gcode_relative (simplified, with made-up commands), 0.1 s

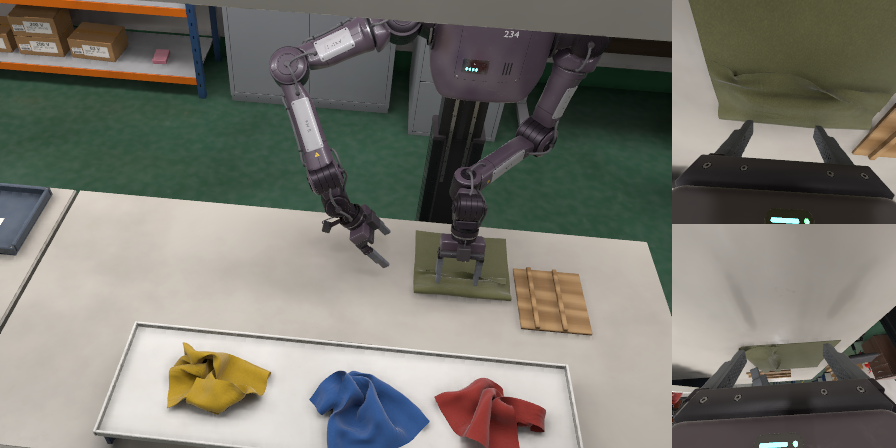R 372 -215 861, 0 67 -75, -100 -1 0, 110. L 453 -21 849, 35 0 -94, -1 100 0, 86. Base. Camera 1524 -283 2130, -69 -4 -72, -9 100 3

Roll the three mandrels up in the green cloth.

T2 G91 G1 X0.3 Y-0.5 Z-3.8
